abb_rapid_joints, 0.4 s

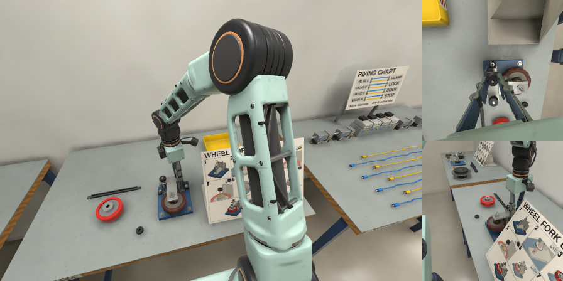R joints 4 32 28 108 -20 45 -68, 477 147 132, 0 0 -100, -97 -22 0, 25. Torso joints 451. Base. Camera 3 115 715, 73 -17 -66, -23 -97 0
MoveAbsJ [3.5,31.8,27.6,107.7,-20.5,45.3,-67.8], vmax, fine, tool0;
g_MoveTo 25.4;
Set_torso [450.9];
Set_base [0.0,0.0,0.0];

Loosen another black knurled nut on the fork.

MoveAbsJ [13.0,35.3,40.3,107.5,-29.9,48.2,-113.4], vmax, fine, tool0;
g_MoveTo 14.8;
Set_base [-0.1,0.1,0.0];
